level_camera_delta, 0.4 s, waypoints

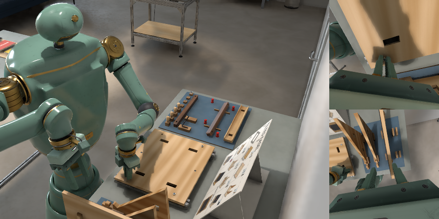R -224 723 697, 23 96 -12, -40 -2 -92, 45. L -121 987 977, -1 100 1, 57 1 -82, 9. Base. Camera 1037, 1 56 83, 100 -2 0

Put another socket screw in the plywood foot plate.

R501500500 L500500500500500500515 B500500500
